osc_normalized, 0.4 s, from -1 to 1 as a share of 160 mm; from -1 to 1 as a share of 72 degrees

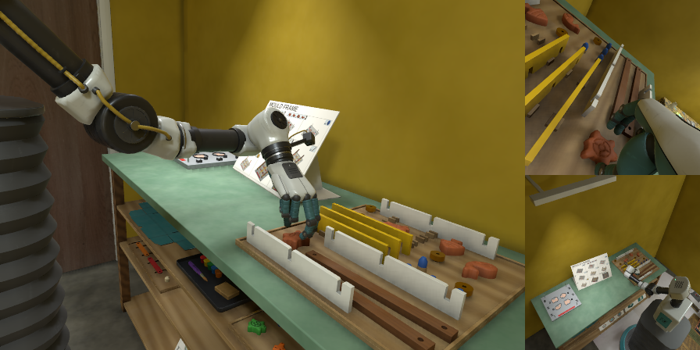R 539 -348 828, 0 0 -100, -22 -98 0, 49, tips 15 15 125, 23 79 125, 7 78 126, -10 40 66, -22 39 60. Base. Camera 5 -764 1126, 69 68 -27, 71 -70 5

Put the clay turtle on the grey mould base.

[0.003, 0.006, -0.033, 0.001, 0.001, -0.007, -0.03, 0.000, 0.000, 0.000, 0.000, 0.000, 0.000, 0.000, 0.000, 0.000, 0.000, 0.000, 0.000, 0.000, 0.000, 0.000, 0.000, 0.000, 0.000]
